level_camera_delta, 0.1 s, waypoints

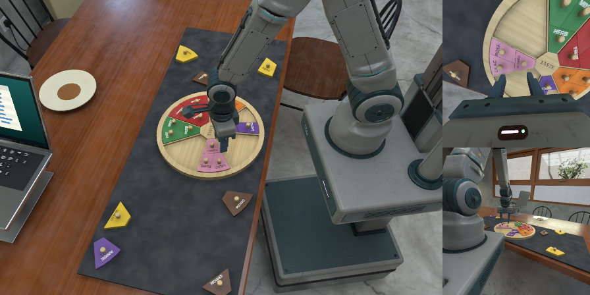R -9 853 612, -3 100 -1, -28 0 96, 46. Base. Camera 1661, -1 82 57, 100 1 0

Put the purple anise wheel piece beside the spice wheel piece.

R438499438499516503500 B500500500
